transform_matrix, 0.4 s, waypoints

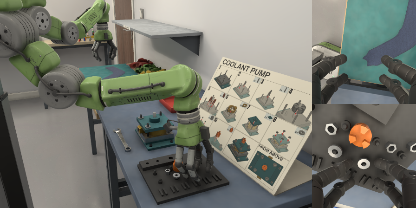R 563 -309 30, 14 -15 -98, 74 67 1, 34, tips 19 -25 147, 18 25 147, -18 24 147, -18 -24 147. L 295 560 170, 0 0 -100, 92 39 0, 55, tips 19 35 146, 18 -36 146, -18 -35 147, -18 35 146. Base. Camera 369 -899 481, 13 92 -38, 99 -14 -1
right matrix: -0.655 0.742 0.145 0.563 0.726 0.671 -0.151 -0.309 -0.209 0.006 -0.978 0.030; gripper: 0.034; thumb: 0.019 -0.025 0.147; index: 0.018 0.025 0.147; middle: -0.018 0.024 0.147; ring: -0.018 -0.024 0.147
left matrix: -0.387 0.922 0.000 0.295 0.922 0.387 0.000 0.560 0.000 0.000 -1.000 0.170; gripper: 0.055; thumb: 0.019 0.035 0.146; index: 0.018 -0.036 0.146; middle: -0.018 -0.035 0.147; ring: -0.018 0.035 0.146
base: 0.000 0.000 0.000

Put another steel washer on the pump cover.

right matrix: -0.655 0.741 0.145 0.563 0.726 0.671 -0.151 -0.310 -0.209 0.006 -0.978 0.030; gripper: 0.020; thumb: 0.019 -0.016 0.145; index: 0.018 0.014 0.144; middle: -0.018 0.013 0.144; ring: -0.018 -0.013 0.144
left matrix: -0.387 0.922 0.000 0.296 0.922 0.387 0.000 0.561 0.000 -0.001 -1.000 0.170
